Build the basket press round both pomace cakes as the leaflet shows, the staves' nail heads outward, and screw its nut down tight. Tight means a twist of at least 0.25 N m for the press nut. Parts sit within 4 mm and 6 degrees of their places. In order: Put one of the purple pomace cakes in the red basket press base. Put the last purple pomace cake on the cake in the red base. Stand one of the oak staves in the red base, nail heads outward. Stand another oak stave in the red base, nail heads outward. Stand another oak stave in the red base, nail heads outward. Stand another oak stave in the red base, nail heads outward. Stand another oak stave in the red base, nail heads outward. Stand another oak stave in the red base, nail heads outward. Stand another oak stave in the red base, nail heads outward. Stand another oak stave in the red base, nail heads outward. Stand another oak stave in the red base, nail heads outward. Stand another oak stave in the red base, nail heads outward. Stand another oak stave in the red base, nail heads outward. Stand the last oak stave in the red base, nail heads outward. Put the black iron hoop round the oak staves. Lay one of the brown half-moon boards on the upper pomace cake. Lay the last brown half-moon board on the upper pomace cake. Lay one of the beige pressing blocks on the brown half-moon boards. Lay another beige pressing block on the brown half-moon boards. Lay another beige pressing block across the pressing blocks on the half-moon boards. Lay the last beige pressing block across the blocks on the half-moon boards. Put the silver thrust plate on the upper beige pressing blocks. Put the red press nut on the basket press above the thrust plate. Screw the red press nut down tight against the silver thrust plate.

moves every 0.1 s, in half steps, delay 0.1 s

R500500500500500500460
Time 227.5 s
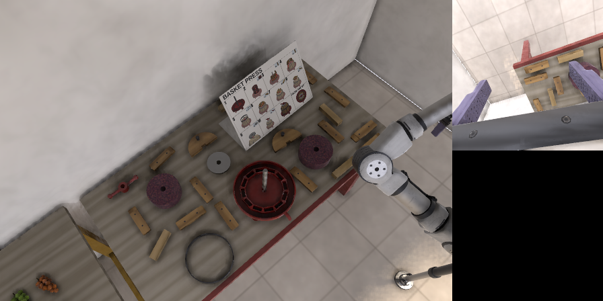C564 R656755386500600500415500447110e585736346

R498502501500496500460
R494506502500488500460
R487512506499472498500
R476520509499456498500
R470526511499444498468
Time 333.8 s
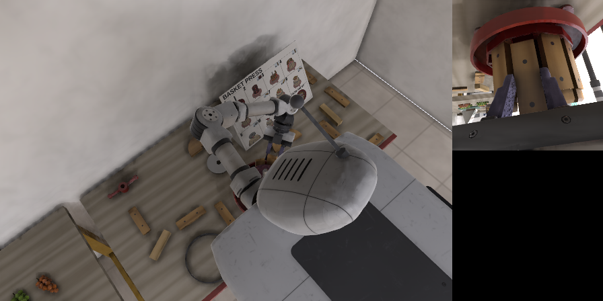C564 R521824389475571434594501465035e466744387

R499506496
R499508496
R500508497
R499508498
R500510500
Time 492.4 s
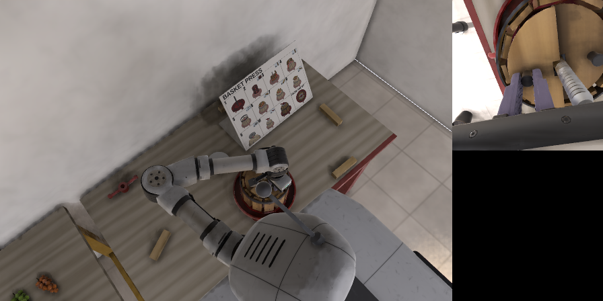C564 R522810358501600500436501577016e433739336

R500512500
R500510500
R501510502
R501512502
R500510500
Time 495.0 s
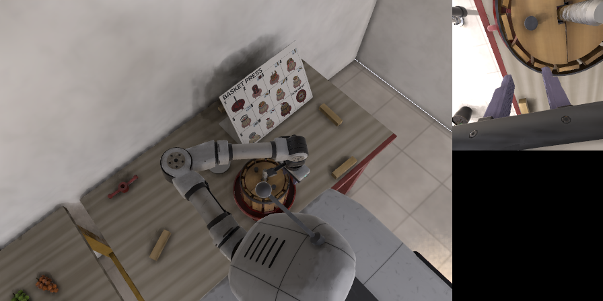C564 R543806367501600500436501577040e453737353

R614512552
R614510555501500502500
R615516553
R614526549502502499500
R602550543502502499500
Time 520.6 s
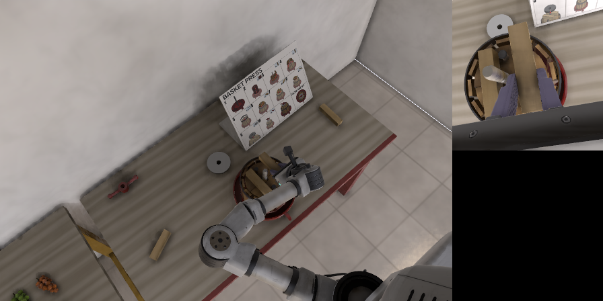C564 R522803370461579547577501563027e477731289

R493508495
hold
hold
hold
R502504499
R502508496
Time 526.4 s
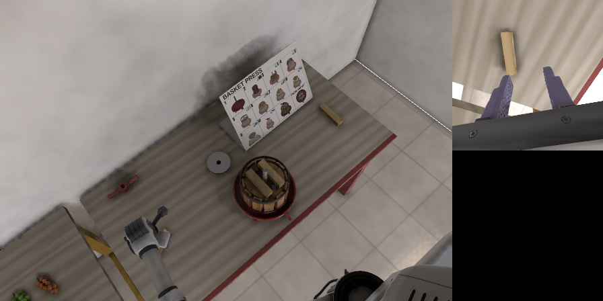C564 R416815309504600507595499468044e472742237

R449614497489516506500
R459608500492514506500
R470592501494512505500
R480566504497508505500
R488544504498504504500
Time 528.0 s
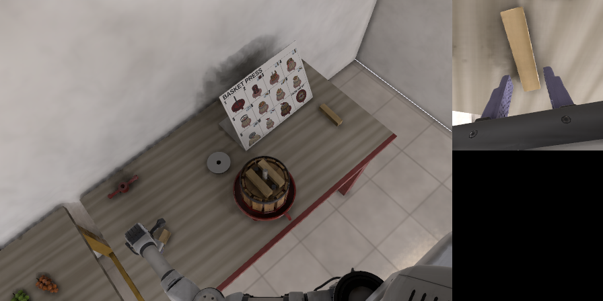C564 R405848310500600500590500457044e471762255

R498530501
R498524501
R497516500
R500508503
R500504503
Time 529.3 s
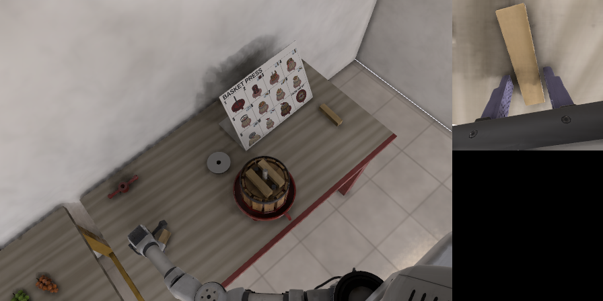C564 R404855310500600500590500457031e472765258

R500500500500500500469
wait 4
R502492499
R505478496
R518462488500502500500
R543448473500506500500
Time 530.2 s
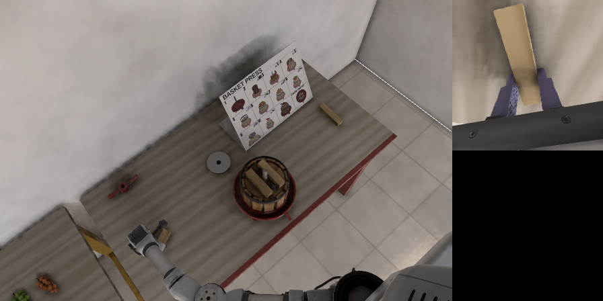C564 R405852310500600499590500457027e471762253

R568446460502508499500
R589450454502510499500
R604456460500510497500e519462400
R610458470500510497500
R610458480499510498500
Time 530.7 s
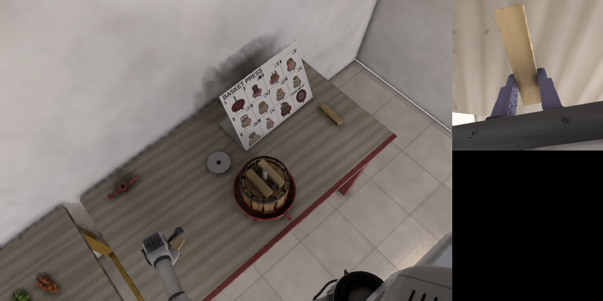C564 R427839300499600500586501450027e475750225

R611456490499510498500
R611456503500510497500
R608454516500510497500
R607452524499510498500
R605450531499510498500
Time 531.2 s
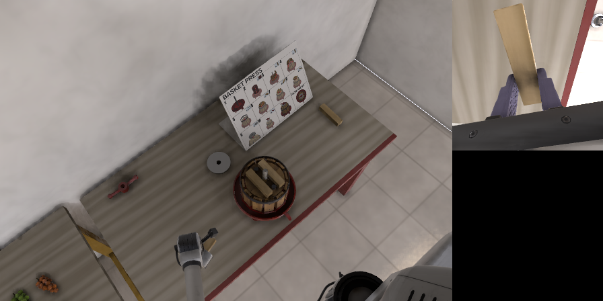C564 R454828299499600500582501443027e479741217

R604450537500510497500
R604450542502510499500e492478525
R602454546500510500500
R600458553499508498500
R596458559499508498500
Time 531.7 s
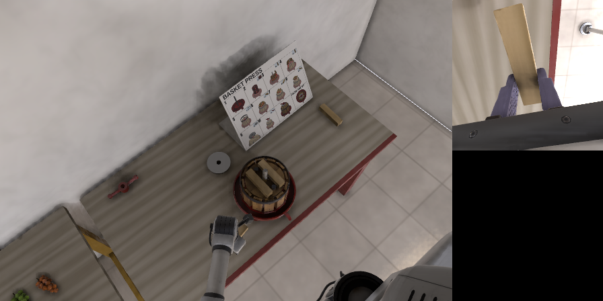C564 R485813311499600500576500435027e476731226

R591454565502510499500
R585456573502512499500
R575460583500510500500
R563464593500510500500
R553466601502512499500
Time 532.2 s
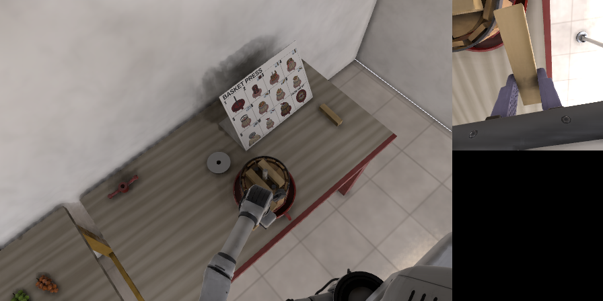C564 R507802331499600500569500428027e472726253

R539476599502510499500
R520490592500508500500
R505504570500506500500
R498510545
R493510523
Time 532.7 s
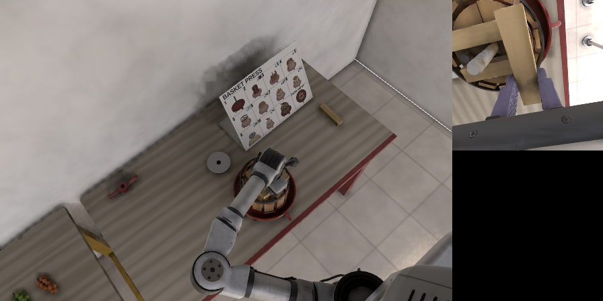C564 R515799354500600499564499423027e474727276

R493508511
R495506504
hold
hold
hold
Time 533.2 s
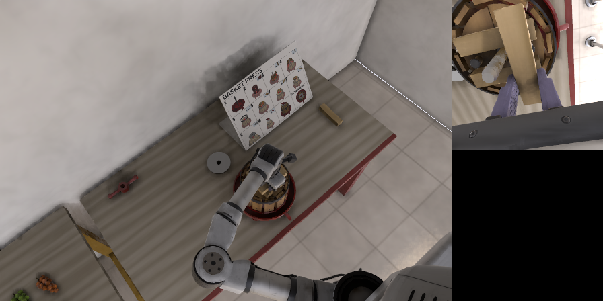C564 R513800356500600500564500423027e474728276

R500500503
R497502505
R493506508
R493506508
R497506505
R497508503
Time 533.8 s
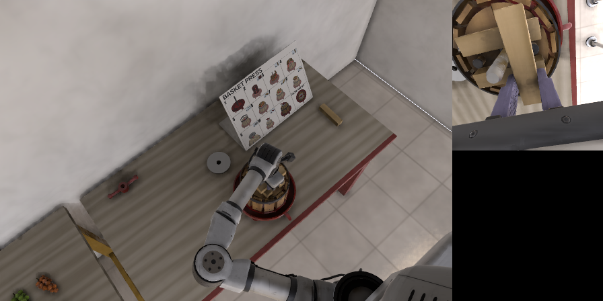C564 R512801358500600500564500423027e474729278

R498512501
R500512500
R499510498
R499510498
R500510500
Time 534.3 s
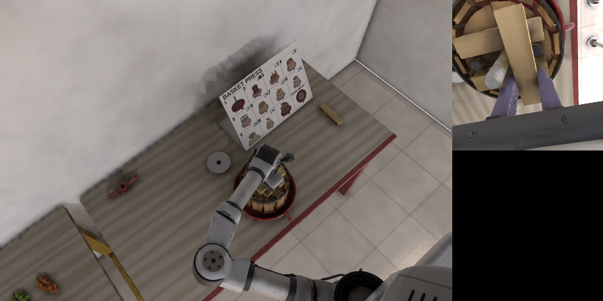C564 R512804358500600500564500423027e474730278

R500506500
R500500500
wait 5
R500500500500500500517
hold
hold
hold
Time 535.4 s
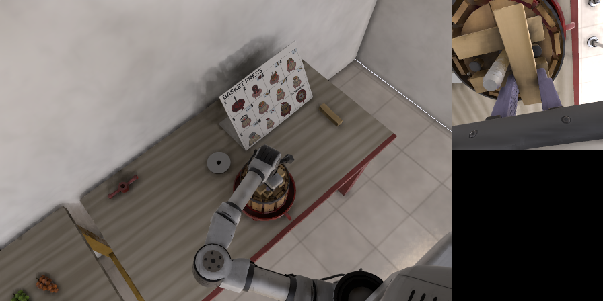C564 R512805358500600500564500423032e474730278

hold
hold
hold
R500488500
R502472499500502500500
R502452483500506500500
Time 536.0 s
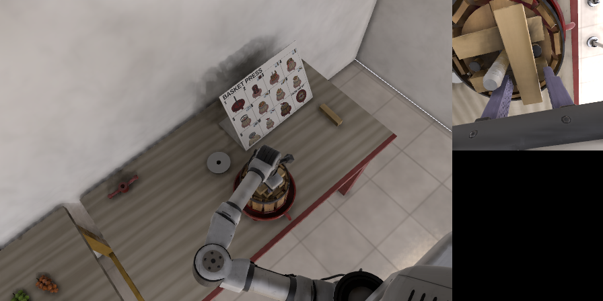C564 R512803357500600500564500423044e474729277

R505438465500512500500
R536458458500524500500
R576494464500534500500
R603522481500538500500
R608536497499538498500
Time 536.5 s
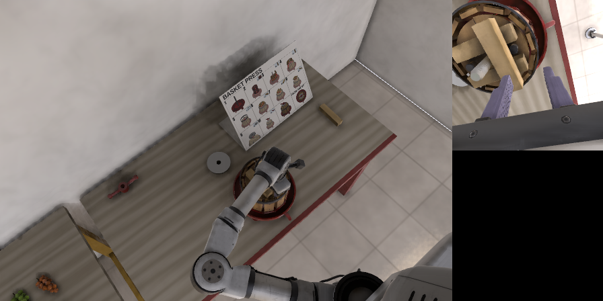C564 R523795349499600500546501411044e475725276

R607542514499536498500
R602544528500534500500
R601542539500534500500
R600540550500534500500
R593538561502534499500
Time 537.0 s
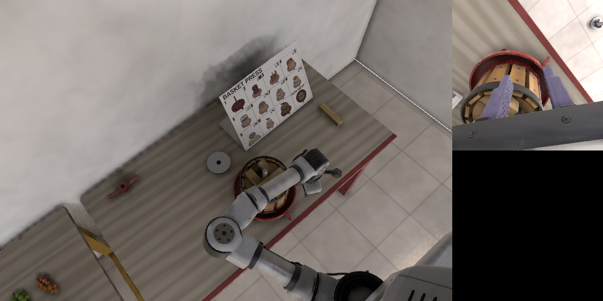C564 R552806356499600500514500401044e485731304

R583538567500536497500
R572536576500536500500
R562536583500536500500
R549536589502536499500
R535536595502534499500
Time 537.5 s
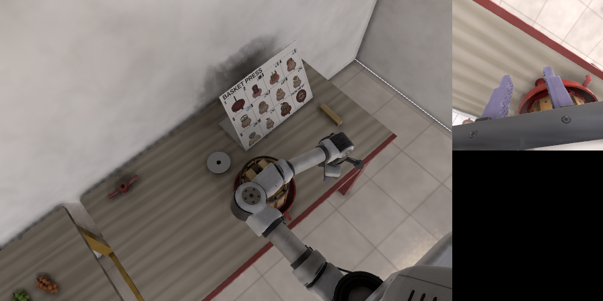C564 R573816376500600499480499402044e503740326

R522532588502530499500
R511524574502524499500
R503516554503518500500
R501508536503510500500
R499504518502504499500
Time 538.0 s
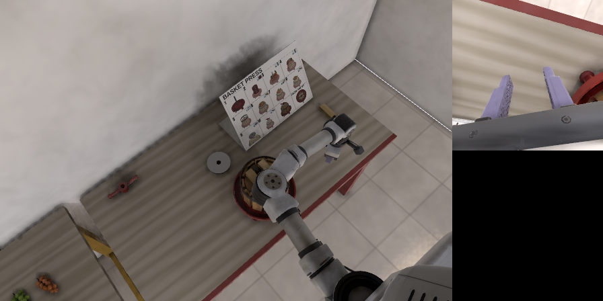C564 R578823396500600499458499409044e515746334

hold
hold
hold
B502499500
B511495500
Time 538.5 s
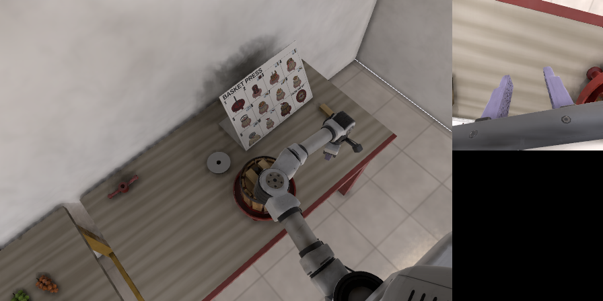C564 R577824397500600500457500410044e515746334

B524489500
B537483500
B547478500
B552476500
B551476499
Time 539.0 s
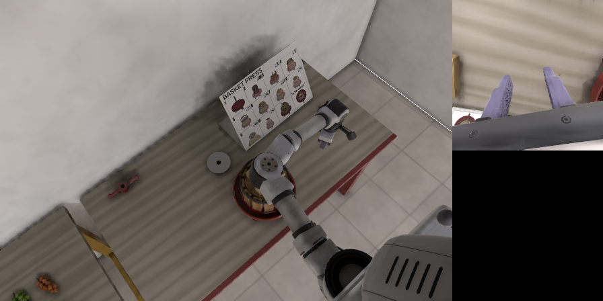C564 R572824416500600500457500410044e509746356

B545478499
B536483500
B525489500
B511495500
hold
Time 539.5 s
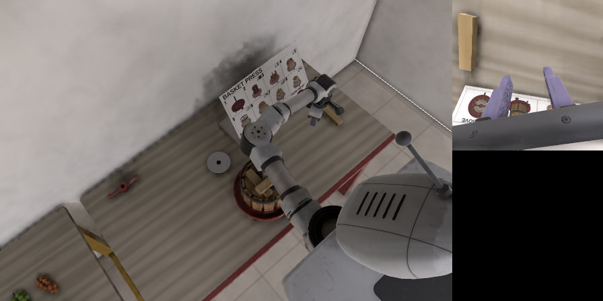C564 R567824438500600500457500410044e504746375

hold
hold
hold
hold
hold
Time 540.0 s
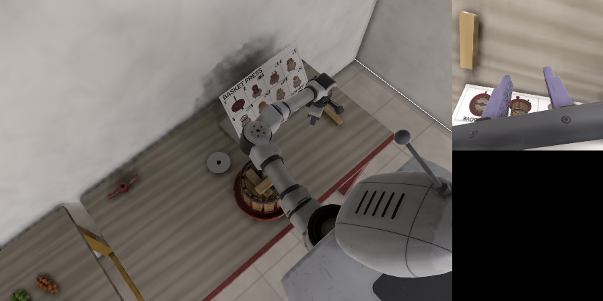C564 R567824437500600500457500410044e504746374

R511506507500508500500
R524514517500516500500
R550528529500526500500
R571538543500534500500
R590546554500538500500
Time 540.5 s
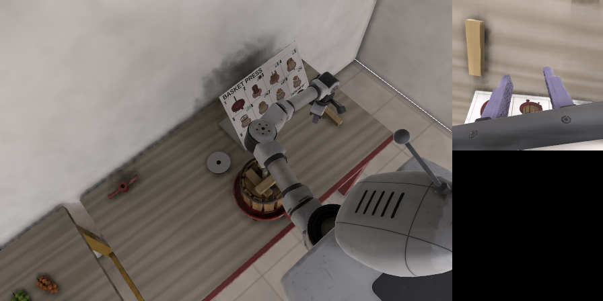C564 R575828442501600500444500417044e516751379

R593550558501540502500
R578550545501536502500
R554546531501530502500
R528538519502518499500
R511528507502508499500
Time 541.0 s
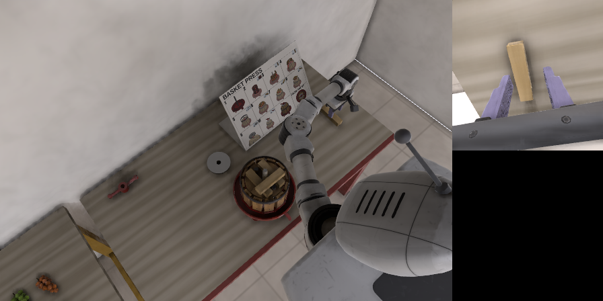C564 R595841454499600499421499439044e541760385

R501516502
hold
hold
hold
R500502500
R501508502
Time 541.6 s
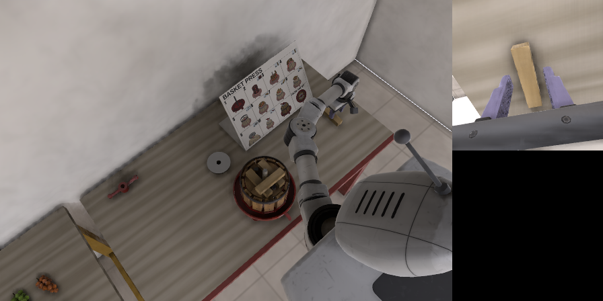C564 R595844454500600500420500440044e541761385

R503518503
R503528503
R503532503
R503532503
R503528503
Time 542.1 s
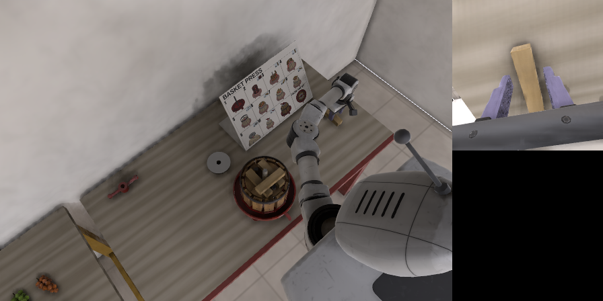C564 R596850455500600499420500440044e545765384

R500524500
R500516500
R500508500
hold
hold
